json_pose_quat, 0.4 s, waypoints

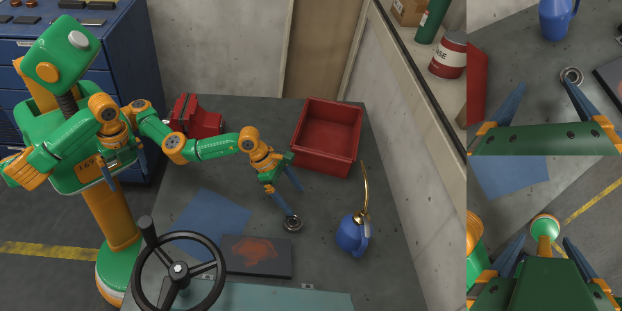R 276 34 124, 0 0 -100, 0 -100 0, 80. L 562 375 36, 55 30 -78, 42 -91 -5, 80. Camera 876 -102 771, -54 44 -72, 63 77 0
{"right": {"position": [0.276, 0.034, 0.124], "rotation": [0.001, 1.000, 0.000, -0.001], "gripper": 0.080}, "left": {"position": [0.562, 0.375, 0.036], "rotation": [0.093, -0.924, -0.195, -0.316], "gripper": 0.080}}

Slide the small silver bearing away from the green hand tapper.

{"right": {"rotation": [0.000, 1.000, 0.000, -0.001]}, "left": {"position": [0.544, 0.374, 0.032], "rotation": [0.087, -0.936, -0.198, -0.278]}}
